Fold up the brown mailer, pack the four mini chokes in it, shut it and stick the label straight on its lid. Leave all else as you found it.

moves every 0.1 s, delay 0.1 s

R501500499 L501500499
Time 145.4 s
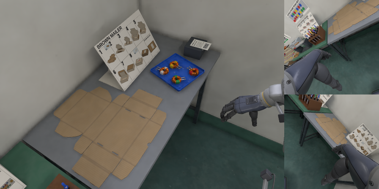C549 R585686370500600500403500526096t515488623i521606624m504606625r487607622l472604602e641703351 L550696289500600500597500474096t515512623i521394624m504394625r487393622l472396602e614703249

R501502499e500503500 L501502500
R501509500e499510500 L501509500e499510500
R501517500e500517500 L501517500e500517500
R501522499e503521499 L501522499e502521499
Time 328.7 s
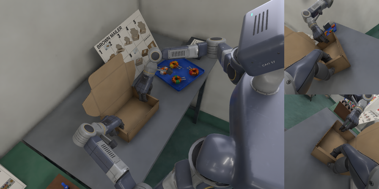C549 R493720434502600504441505419003t517539624i524557624m509557623r490544555l477541551e581668466 L459718383506599511447512416003t513459621i522441625m503439625r490458553l478458550e485696302

L503501502485500510500
L502500501490500506500
L500499499496500502500t506471484m500518490
hold
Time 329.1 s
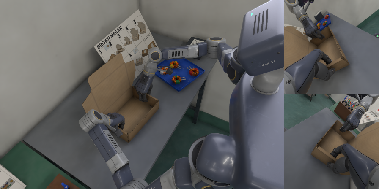C549 R493720434502600504441504419003t517539624i524557624m509557623r490544555l477541551e581668466 L460718383497600496446495416004t512461622i517443624m504442624r490457556l478458550e482692304

L499500499
hold
hold
L499503499t508471486i504516493m505515492
L500507499499499501500t507475488i504514494m505514493e499499498
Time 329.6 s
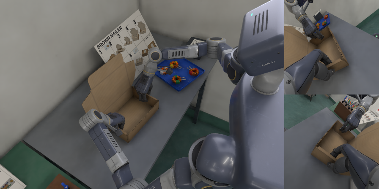C549 R493720434502600504441504419003t517539624i524557624m509557623r490544555l477541551e581668466 L460719383497600496446495416004t511462622i517444624m501442624r490457556l478458550e482692304

L500509499t506477490i503513495m503512494
Rt506535480i498486494m496483491 L502512498498500501500t503479491i500510496m499510495
L502516498t504479491i499509496m499509496
L501517499498500500500t505480491m500508497
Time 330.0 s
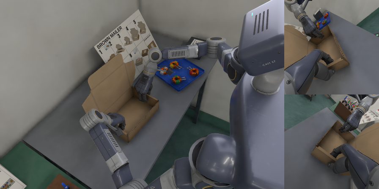C549 R493720434502600504441505419003t517539624i525557624m507557623r490544555l477541551e580668466 L460720383495600495447493416004t513462622i523444624m505443622r490457556l478458550e481692304

Ri497488495m499486493 L501517498t505480492i499507497m500507498
Rm500487494
Lt504480492m500506498
Li499506498
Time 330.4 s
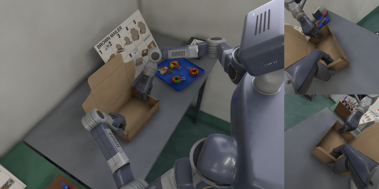C549 R493720434502600504441505419003t517539624i525558624m505557623r490544555l477541551e580668466 L460720384493600495447492416004t513463623i523445623m506444622r490457554l478458550e481692304

hold
Rt505535481m500486493
L501514497
R501502500 L501511497
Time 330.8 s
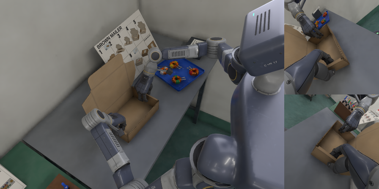C549 R493720434502600504441505419003t517539624i525558624m506557623r490544555l477541551e580668466 L460720384493600495447492416004t513463623i523445623m506444622r490457554l478458550e481692304

R502501500499500499500 L501508497
R505500502499498499500 L501504497
R509500504499495499500 L502501497498499498500
R511500507499494499500t503533482i496485494m499484492 L509501497499497499500t504481493
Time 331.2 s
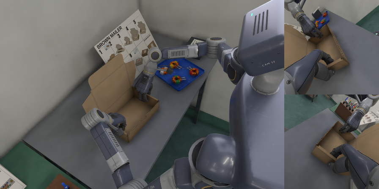C549 R494720435502600504445504417003t518541623i525560625m506558624r490544556l477541551e581668466 L460720384494600493447491416004t513462622i523444624m506442623r490456555l478458550e481692304

R511500508500495499500 L516502496499494499500
R508500506500497499500t502531483i496483493m498482490 L520502495499492499500
Rm496480489 L519503495500493499500
Rm497482490 L512503497500496498500
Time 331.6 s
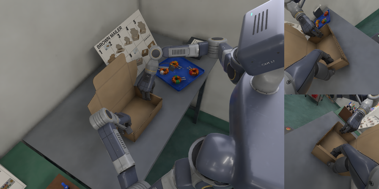C549 R497720437502600504450504414003t518540624i525559624m504557623r490544555l477541551e582669466 L468720383494600493454491412005t513462623i523444624m506442623r490456556l478458550e486696302

Rt503533482i496485494m502487494
hold
hold
R501496499498504501500t501518492i498493497m499493496 L500499499502500498500t502491497i499504499m500504499
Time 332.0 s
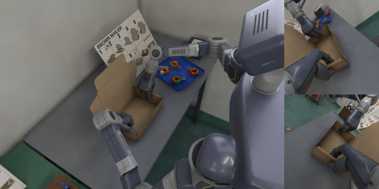C549 R497720437502600504450505414003t518539624i524558624m507557624r490544555l477541551e582668466 L469720383495600493455491411005t513463623i523444624m506442623r490456555l478458550e486697302

R503492499495507503500t499500500i501500500m498499499 L499497499504501497500t500499500i500499500m500501500
R504490499494508504500t500498500i501501500m498501500 L499495499505502496500t500501500i500498500m500499500
R504488499494507504500t500498500i501503500m499502500 L499494500506502496500t500503500i500497500m500497500
R503476499496505502500t500498500i500504500m499503500e507493502 L499493500506501497500t500504500i500497500m500496500
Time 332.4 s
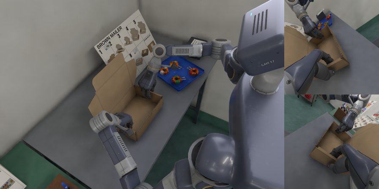C549 R498716437497600496441495419009t517536624i525559624m505560624r490543556l477541551e588671465 L468718384500600500453500412009t513465623i523441624m506440624r490457556l478458550e487697301

R500466497t499490499i500509500m499508500r500499502l500500501e499483507 L499491500505501497500t500510500i500492500m500491500r500501502l500501501
R490471486501499499500t499481500i499517501m500518501r500498503l500500503e485483507 L500479500503501498500t501509501i501492501m500492501r500502503l501502505
R480482473502498499500t499475500i499523501m501524501r500498507l501499503e472487505 L498466498502500499500i501493501r500502507l501501504
R474496467503498498500i499517501m502517501r500500504l501498505e465492502 L487466491504498498500t501503501m500498501r500501504l501502504
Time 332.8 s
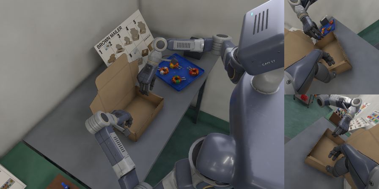C549 R494704431498600497441496419042t516519624i525576625m504577625r490541559l477541553e583664468 L468709384502600505452506412027t514474624i524433625m507432624r490459559l478460554e484695302

R473509465502498498500t499490500i499508500m502508500r500499503l501499503e462498498 L474473484506496497500i500498500l501501504
R480525475502499499500r500500502e473506495 L464481479508494496500t501501500r500500502l501501504
R490538487l501500502e488515493 L459486478510492495500i500499500l500499503
R497539495r500500502 L457489480510492495500r500500502l500500502
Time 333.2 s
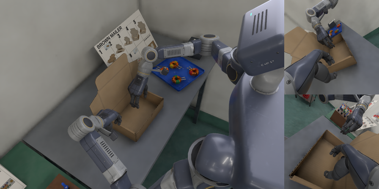C549 R485714420501600500442500418060t515509624i524584625m506584625r490541563l478540557e571666466 L453699376507598518461519410029t515475624i524431625m507431625r490459563l479461558e482692297

R500533499r500500502l500500502 L455491485510493495500r500500502
R501525500 L455495498509494496500
R501518499l500500501 L456499511507495497500
R501514500r500499501 L459503521505497498500r500501501
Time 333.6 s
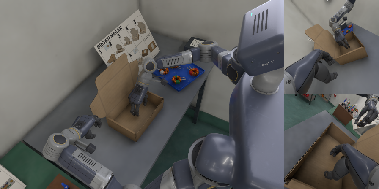C549 R485726420500600499442500418060t515509624i524584625m506584625r490541565l478540559e572673463 L433697374511594532471534411030t515476624i524431625m507431625r490459565l479461559e477686299

R501512499 L463504525504498500500
R501512499l501499501 L479503517502498501500
R502512500 L493501507
Rt500503500
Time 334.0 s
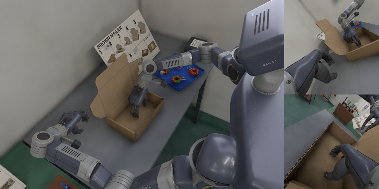C549 R485727419500600500442500419061t515507624i524583625m506583625r490540566l479539560e571673463 L423698381511593536473538411030t515476624i524431625m507431625r490460566l479461559e472679306

Rm500502501 L500500500500500500500
Rt500504501 L501501500
Ri500502500 Le499498497
Rt500505501
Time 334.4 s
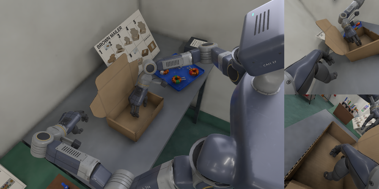C549 R485727419500600500442500419061t515507624i524583625m506583625r490540566l479539560e571673463 L423698381511593536473538411030t515476624i524431625m507431625r490460566l479461559e472679305

Rm500503501
Rt500505500
Rt500506500
Ri500502501 L500500501
Ri500502501 L499500501
Rt499506501i500502501
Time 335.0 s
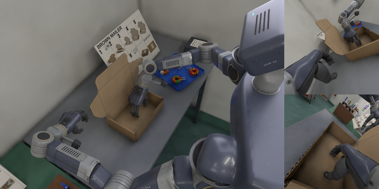C549 R485727420499600500442500419061t515508624i524584626m506584625r490540566l479539560e572673463 L423698381511593536473538411030t515476624i524431625m507431625r490460566l479461559e471678305

Rm500503501
hold
Rt499506500
Rt500506500i500500499m500498500l500500499 L503500505501500500500
Rt500511499i500496499m500495499r500500498l500500498 L510501514502501499500
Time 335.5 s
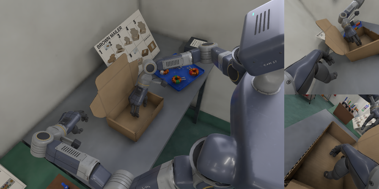C549 R485727420500600500442500419061t515508625i524584626m506584625r490540566l479539560e572673463 L423698382511592537473538412030t515476624i524431625m507431625r490460566l479461559e472679306

Rt501518498i499492499m500492498r500500497l501500497 L514502521504502498500
Rt501517499i500493500m500493499r500500497 L515502524504502498500
R502512501499499500500t501514499i500495500m500498500r500500497l501501497 L517502515503501499500
Rt500510500i500496500m500502501r500500497 L520501498
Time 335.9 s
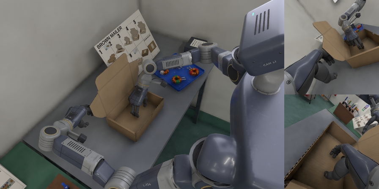C549 R485727420500600500442500418056t516510624i524584625m506577624r490540563l479539556e571673463 L430699390514590541472543414030t515476624i524431625m507431625r490460566l479461559e474682309

Rt500507500i500497500m500504501l500500498 L521501487502499499500
R502512499t499505500i499498500m500504501r500501497l500500498 L522502485504496499500
Rt499504500r500501498l500501499 L523503488505492499500
Rt499503501i500500501r500501500l500501500 L525504493506490498500
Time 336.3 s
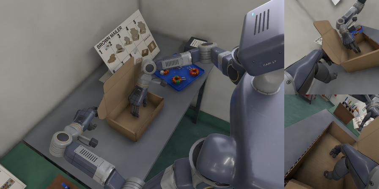C549 R485727420500600500442500418057t516509624i524583625m506579624r490540559l479540554e571673463 L439699385511588547478548415029t515476624i523432625m507431625r490460566l479461559e484694302

Rm500504501r500501502l500500502 L524503498507488498500e534529487
Rt500503501 L522502502507486498500i501497501
Rt500503500r500500502l500499502 L519501506507485499500
Rt500502500i500502500r500499502l500500502 L517500508507485499500i501495501
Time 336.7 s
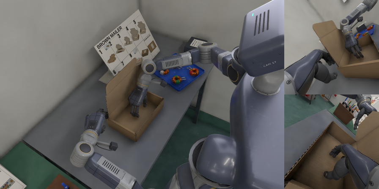C549 R485727419500600500442500418058t516508625i524582625m506581625r490541562l478540556e571673463 L448700386501582557497557418028t515476624i523434625m507431625r490460566l479461559e500707298

Rr500499502 L515499510506484500500i501494501
L514499512506484501500
Rr500500501l501500501 L513499514506484501500i501493501
L512500515505484501500
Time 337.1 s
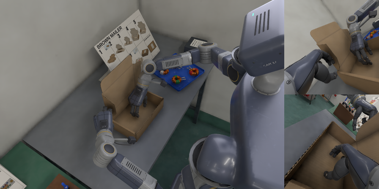C549 R485727419500600500442500418058t516508624i524582625m506582625r490540564l478540557e571673463 L452699390485576563517565426029t515476624i523433625m507431625r490460566l479461559e517713300

Rr500500501 L510501517505484501500
L507501518505483502500i502494501
L506502518504483502500i502495501
L504504518504483502500
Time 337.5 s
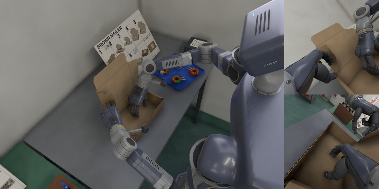C549 R485727419500600500442500418058t516509624i524582625m506582625r490540564l479540558e571673463 L455699397468571562533570437030t515476624i524429625m507431625r490460566l479461559e529715302

L502505518503484502500
L500504518502487502500
L498503517502488502500i500498501
L498502513502492502500
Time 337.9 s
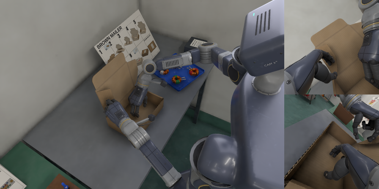C549 R485727420500600500442500418058t516509624i524582625m506582625r490540564l479540558e571673463 L454700404453568556544574448031t515475624i524429626m507431625r490460566l479461559e531716303

L499501507501497501500i500499500
L500500494498501499500
L502498481496504497500
L500497474495505497500
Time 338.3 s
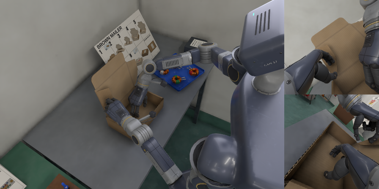C549 R485727420500600500442500418058t516509624i524583625m506582625r490540564l479540558e571673463 L454700401454569555545572447030t515476624i524429626m507431625r490460566l479461559e532716303

L498496474495506497500i500500501
L495497475494507496500
L493497476493508496500i499501500
L500496476492508496500i499502499
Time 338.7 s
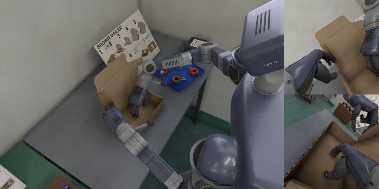C549 R485727420500600500442500418058t516509624i524583625m506582625r490540564l479540558e571673463 L453698389463576553543565437030t515476624i524429626m507431625r490460566l479461559e532716302

L511494477490508494500
L518492478489509494500
L520491478488509494500
L514494484491506495500
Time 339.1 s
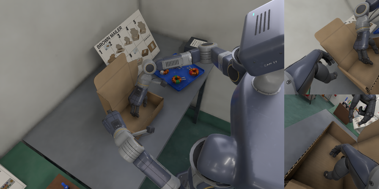C549 R485727420500600500442500418058t516509624i524582625m506582625r490540564l479540558e571673463 L461695379477586545539551423030t515476624i523431625m507431625r490460566l479461559e528715302

L506498493
hold
hold
R503489501t499503500i500499500m500498500e502493504 L505501508496506499500t500502500i500498500m500498500
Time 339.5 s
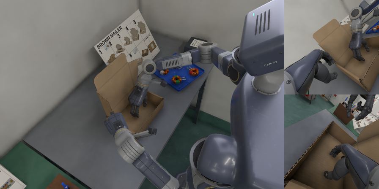C549 R485727420500600500442500418058t516509624i524582625m506582625r490540564l479540558e571673463 L463695377480588543538547421030t515476624i523431625m507431625r490460566l479461559e526715302

R503466501500501500500t500513499i500494500m500494500e502483508 L511501515492512499500t500511500i500489500m500489500
R502448500499502501500t501526496i499487499m500486498r500501498l500500499e503476510 L513499516490515499500t500515500i500485500m500485500
R507446501499502501500t503539490i498480497m500481495r500500497l500500498e505477509 L514499515491515499500
R517458515497504503500t500500501i500496500m500497501r500500502l500499502e523488507 L514500515491514498500e470489512
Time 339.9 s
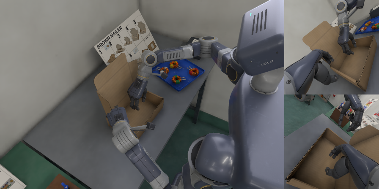C549 R486708421500600499441499420022t516533621i523570624m506569623r490541563l479540557e572664467 L468696384490594533521535409056t515488624i523417626m507418625r490460566l479461559e512712304

R527472530493505506500t499490503i501501501m500502502e543501503 L514500515491514498500
R532481540492506507500t499499502i501497500m500498501r500500502l500500501 L513501516490514499500
R532486543492507507500t499495502i501499501m500499501r500500501l500500501 L513503517490514500500
R527491545492506506500t500506499i500497500m500496500r500500499l500500499 L513505517491514500500
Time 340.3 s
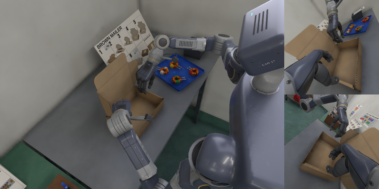C549 R498698437489599489434484426019t516532623i524567625m506567624r490540565l479539559e593667467 L474696391498598520502520402060t515491624i523416625m507416625r490460566l479461559e499706310

R521494548493506506500t499492501i500503501m500502501r500500501l500500501e524509492 L513509517490514500500
R514497550495506506500e514504495 L511516518490514500500
R508499552495506505500t500494501e501502499 L511523518490513501500
R494501549495505505500m500501500e486499504 L509535512493509502500
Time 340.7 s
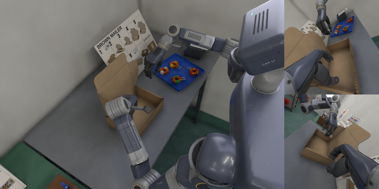C549 R503697460479596480430471435029t515525624i524569625m506569625r490540566l478539560e600670464 L478703399501600504481504402060t515491624i523416625m507416625r490460566l479461559e492700317

R479502543496504505500e471496507 L507544506496506501500
R466504537497503504500e458493508 L504544502
R462506530498502503500e453491507 L501538500
R474504517500502502500 L500527499
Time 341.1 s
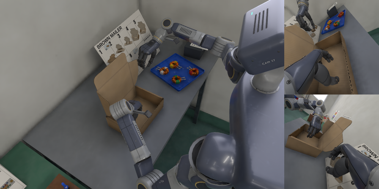C549 R489698476472593475429462441030t515524624i524569625m506569625r490540566l478539560e584668467 L480722402500600500475500403060t515491624i523416625m507416625r490460566l479461559e498705314

L500517499
L501513499
L501512499500500501500
R499500498500500500500 L500513498
